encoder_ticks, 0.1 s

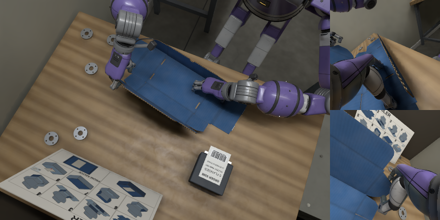R joints 95 47 -48 97 54 -89 38, 597 -242 948, -10 0 -100, 99 -3 -10, 27, tips 16 18 107, 16 76 108, 6 44 75, -10 40 66. L joints 82 41 -65 114 79 -63 -26, 417 21 815, 0 -3 -100, -4 100 -3, 96, tips 15 12 122, 21 -104 125, 4 -107 125, -13 -107 122. Torso joints 367. Base. Camera 818 95 1792, -23 -17 -96, -58 82 -1
3127,2585,1499,3155,2660,1036,2482,27,16,18,107,16,76,108,6,44,75,-10,40,66,2978,2517,1304,3343,2943,1333,1749,96,15,12,122,21,-104,125,4,-107,125,-13,-107,122,367,0,0,2048

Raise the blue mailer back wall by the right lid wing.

3116,2615,1514,3203,2684,1037,2466,27,16,18,107,16,75,107,6,44,74,-10,40,66,2966,2514,1298,3329,2940,1343,1735,96,13,7,123,21,-105,124,3,-110,125,-12,-106,122,366,0,0,2048
